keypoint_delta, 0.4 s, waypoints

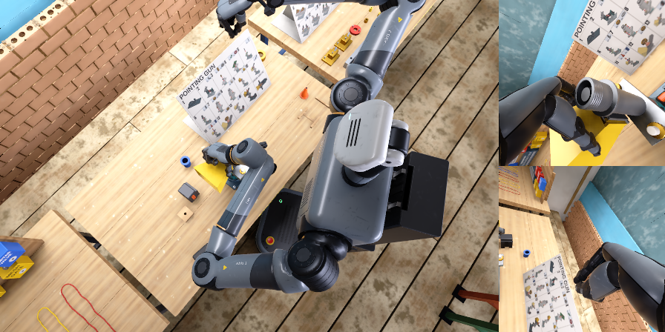R -52 777 666, 1 100 0, -100 1 -7, 0, tips 14 39 122, 24 48 124, 6 44 69, -13 41 61. L -112 1034 323, -24 93 -29, 75 -1 -66, 71, tips 16 7 124, 26 -78 125, 6 -83 125, -14 -43 56. Base. Camera 1302, 0 96 29, 100 0 0

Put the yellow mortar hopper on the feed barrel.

R500500500504500500495500499t502503499i500503500m500500501r500500500 L500500500508500492491501506t500504499i501489500m500490500r500501502 B500500500
